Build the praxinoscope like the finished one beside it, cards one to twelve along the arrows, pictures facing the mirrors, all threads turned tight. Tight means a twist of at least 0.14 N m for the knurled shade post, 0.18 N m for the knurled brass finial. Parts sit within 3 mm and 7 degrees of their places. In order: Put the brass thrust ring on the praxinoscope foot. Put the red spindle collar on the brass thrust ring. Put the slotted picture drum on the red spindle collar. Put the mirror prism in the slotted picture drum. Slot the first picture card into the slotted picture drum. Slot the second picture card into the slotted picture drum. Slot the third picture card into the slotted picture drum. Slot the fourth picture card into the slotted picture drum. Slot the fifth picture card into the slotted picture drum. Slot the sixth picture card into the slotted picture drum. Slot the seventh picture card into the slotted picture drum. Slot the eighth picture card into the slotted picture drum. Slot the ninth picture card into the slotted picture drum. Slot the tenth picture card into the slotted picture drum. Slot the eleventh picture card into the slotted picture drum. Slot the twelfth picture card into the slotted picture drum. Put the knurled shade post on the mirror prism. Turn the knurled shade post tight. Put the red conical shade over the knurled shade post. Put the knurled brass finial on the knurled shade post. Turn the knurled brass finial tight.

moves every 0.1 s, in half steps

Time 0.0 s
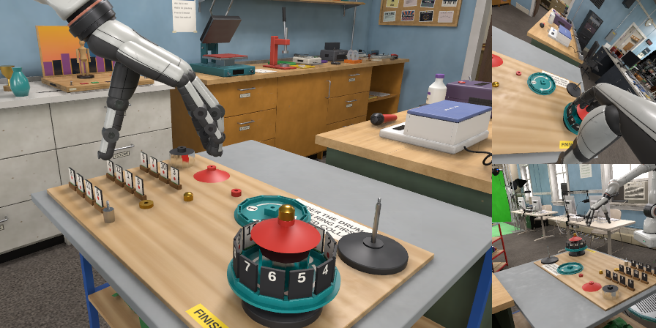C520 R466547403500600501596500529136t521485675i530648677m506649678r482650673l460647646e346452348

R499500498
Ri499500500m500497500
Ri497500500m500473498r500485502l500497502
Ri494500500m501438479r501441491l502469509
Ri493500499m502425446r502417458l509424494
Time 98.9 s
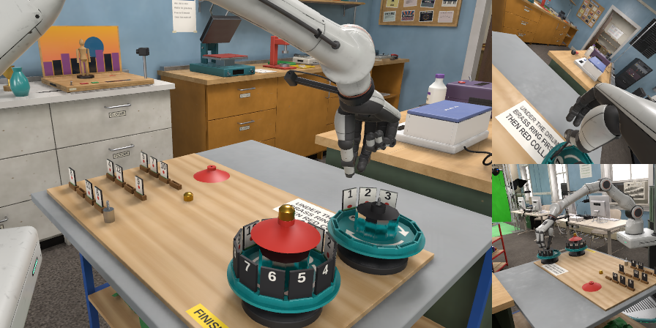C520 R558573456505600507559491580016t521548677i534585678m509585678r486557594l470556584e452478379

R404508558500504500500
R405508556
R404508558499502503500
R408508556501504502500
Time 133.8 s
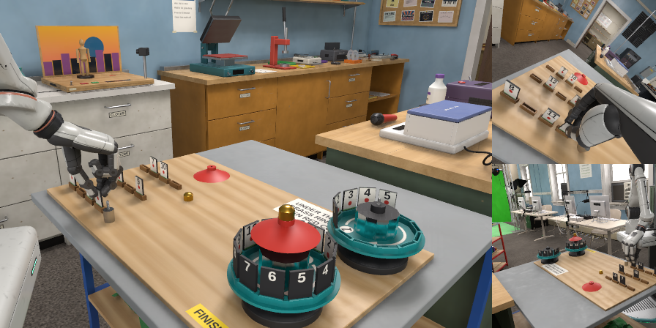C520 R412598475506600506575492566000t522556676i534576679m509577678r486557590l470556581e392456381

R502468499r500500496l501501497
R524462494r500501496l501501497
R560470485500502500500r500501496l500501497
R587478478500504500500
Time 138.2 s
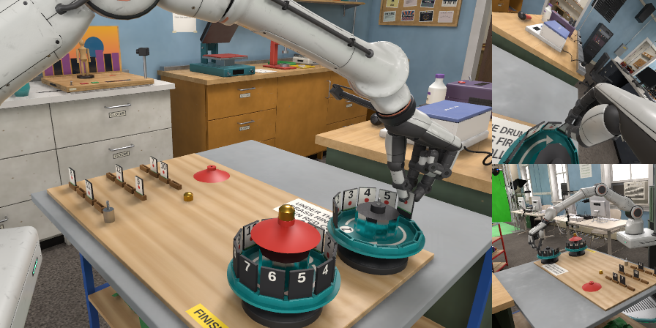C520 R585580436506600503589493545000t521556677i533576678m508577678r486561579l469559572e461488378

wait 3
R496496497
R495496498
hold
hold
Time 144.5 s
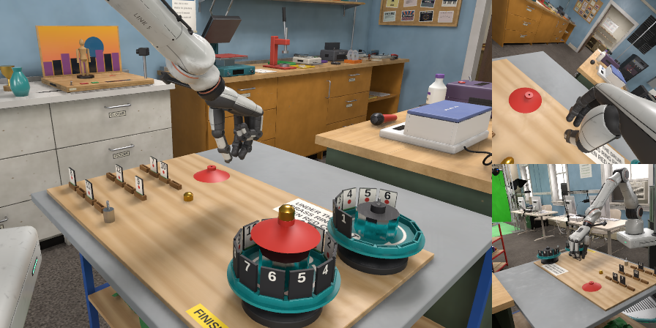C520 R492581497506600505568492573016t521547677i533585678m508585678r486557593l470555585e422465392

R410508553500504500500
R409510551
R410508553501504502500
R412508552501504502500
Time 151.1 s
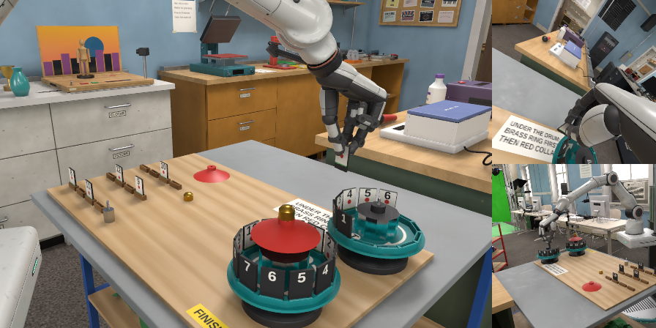C520 R557562454506600504586493550000t521556677i534576678m509577678r486561579l468560572e442470380

R591486440499506498500
R591488440501506497500
R586492440501506497500
R577512445
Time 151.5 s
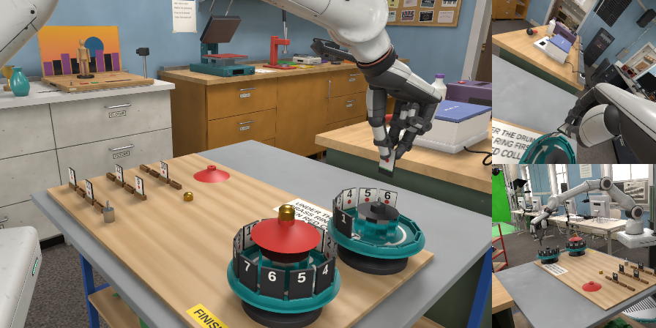C520 R577559441506600503588493547000t521556677i534576678m509577678r486561579l468560572e453479378

R551552465
R528578481499502498500
R508574494
R499554498501502497500
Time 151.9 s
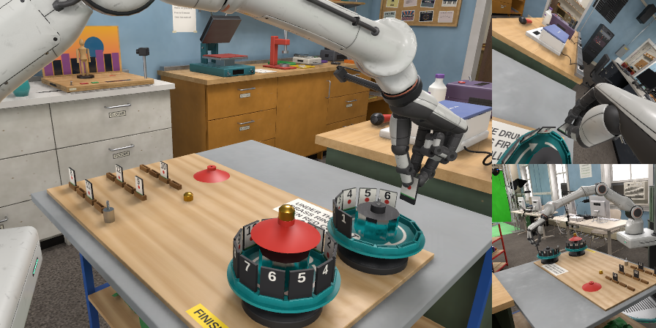C520 R585573436505600503589494546000t521556677i534576678m509577678r486561579l468560572e461487378

R496534500
R496520500
R497510499t502510497
R497504499
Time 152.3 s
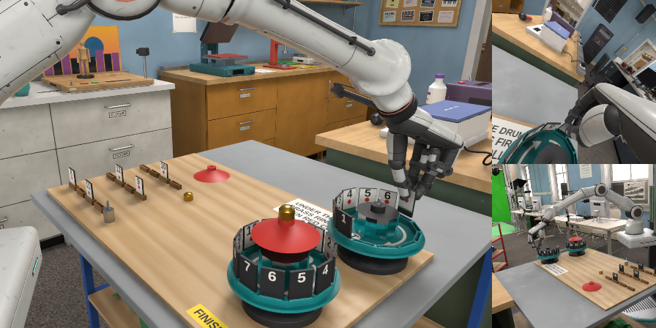C520 R585579436506600503589493545000t522556677i534576678m509577678r486561579l468560572e461488378

R497502499
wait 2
R498498496
hold
R499500498
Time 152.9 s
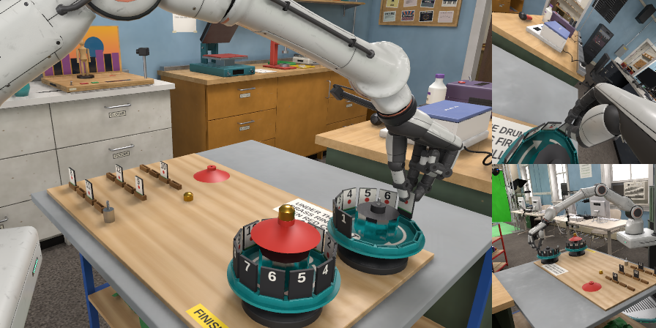C520 R585580436506600503589493545000t522556677i534576678m509577678r486561579l468560572e461488378

R497502499500504500500
R497508499501504497500
R496514497501502497500
R496516500500496500500
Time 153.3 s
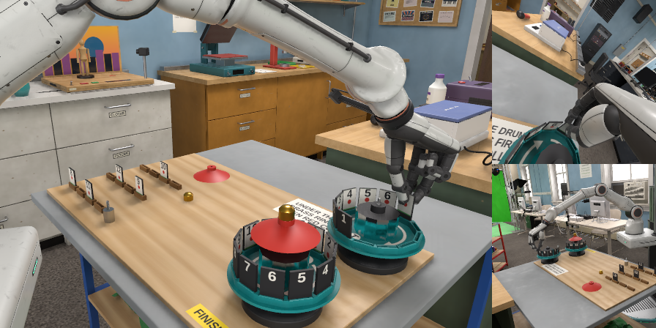C520 R585582436508600503590492544000t522556677i534576678m509577678r486561579l468560572e461488378

R491510509500482500500
R488502515500470500500
R486496516500466500500
R485496514500466500500
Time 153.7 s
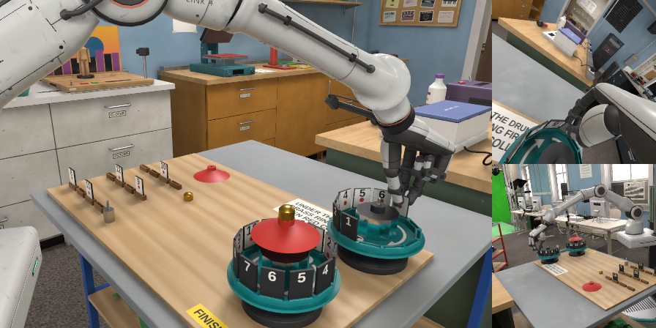C520 R583583439507600504580492560000t522556677i534576678m509577678r486561579l468560572e463490378

R483498515503466501500
R481496516503466501500
R480496515503466501500
R485496510503472501500
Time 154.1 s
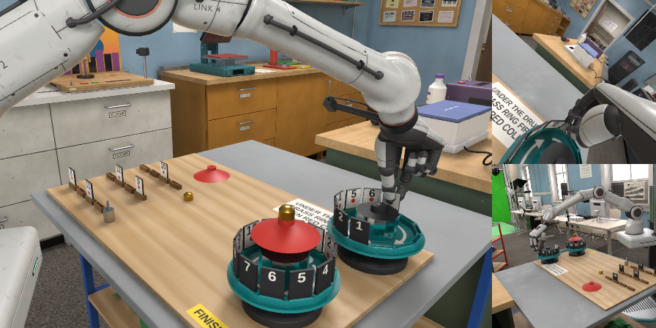C520 R579583443506600505562492578000t522556677i534576678m509577678r486561579l468560572e465492377

R490498503501484502500
hold
R497496499503500501500
hold
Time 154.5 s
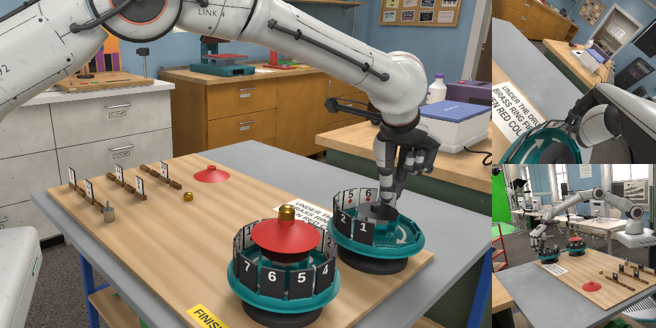C520 R578583444505600506557492582000t522556677i534576678m509577678r486561579l468560572e466494377

hold
hold
hold
hold
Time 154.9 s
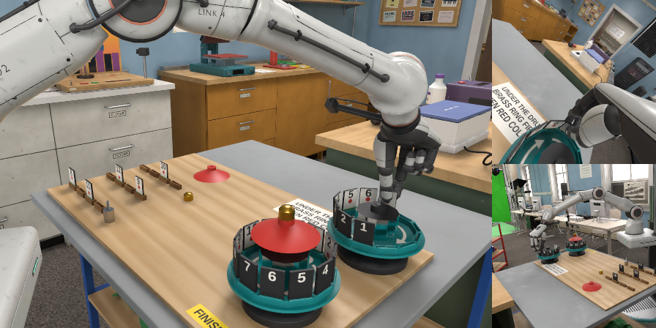C520 R578583444505600507557492582000t522556677i534576678m509577678r486561579l468560572e466494376

hold
Rt502508498i499496499m499496499
Rt501503499i500499499m500499499
Rt500499500i500501500m500501500
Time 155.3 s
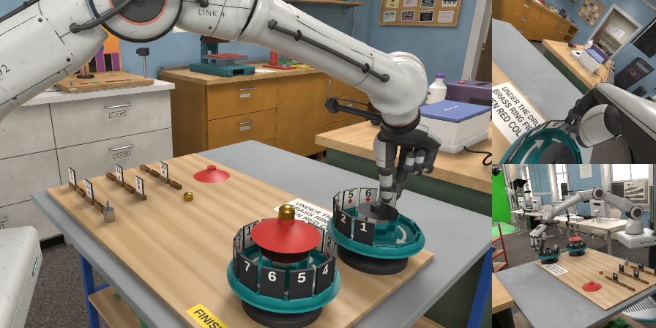C520 R578583444505600507557492582000t522555677i534577678m509577678r486561579l468560572e466494376

Rt500499500i500501500m500502500
Rt500498500i500502500m500502500
Rt500498500i500502500m500502500
Rt500495500i500506500m500505500r500499502l500499502
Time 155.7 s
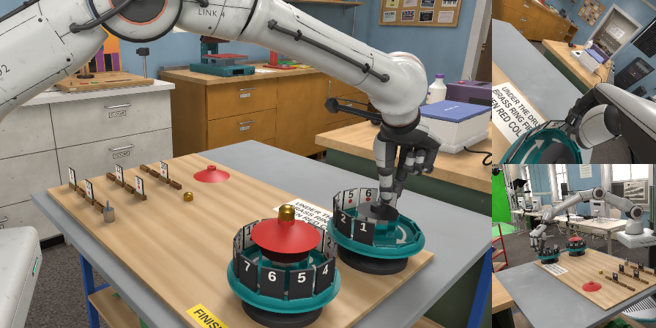C520 R578583444505600507557492582005t522553677i534579678m509579678r486561579l468560572e466494376

Rt500495500i500506500m500506500r500500505
Rr500497508l501498505
Rr500499504l502497508
Rr500496506l501499505
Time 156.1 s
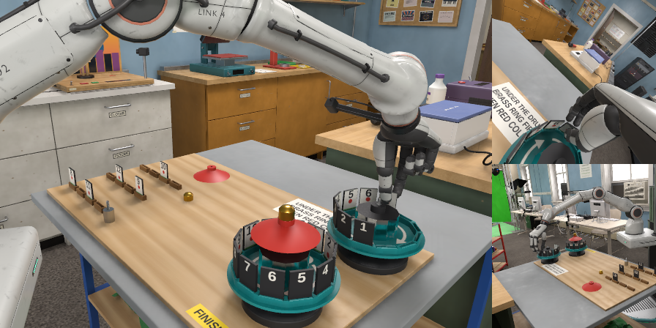C520 R578583444505600507557492582015t521548677i534585678m509585678r486559587l469557578e466494376

Rr500497505l500501504
R499492498l500500502
R499466498r500500503l500500502
R494438501r500501502
